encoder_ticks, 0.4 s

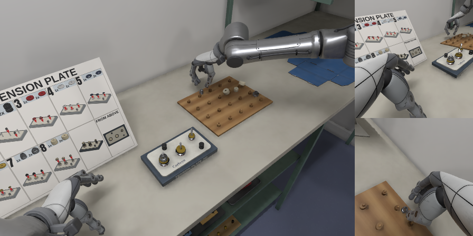R joints 58 75 -66 97 69 -44 31, 718 -421 61, 1 0 -100, 98 21 1, 25, tips 15 30 134, 26 71 135, 7 71 135, -10 43 72. L joints 62 75 -72 117 -106 26 -134, 532 127 78, -6 -45 -89, -91 40 -15, 104, tips 9 10 133, 25 -112 135, 6 -113 135, -11 -113 131. Torso joints 680. Base. Camera 189 160 601, 56 -47 -68, -67 -74 -4
2706,2906,1298,3153,2828,1544,2405,25,15,30,134,26,71,135,7,71,135,-10,43,72,2756,2899,1233,3382,840,2346,527,104,9,10,133,25,-112,135,6,-113,135,-11,-113,131,680,0,0,2048

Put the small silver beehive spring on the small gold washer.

2698,2902,1297,3151,2819,1550,2409,25,15,30,134,26,71,135,7,72,135,-10,43,72,2755,2899,1233,3381,840,2345,527,104,9,10,133,25,-112,135,6,-113,135,-11,-113,131,680,0,0,2048
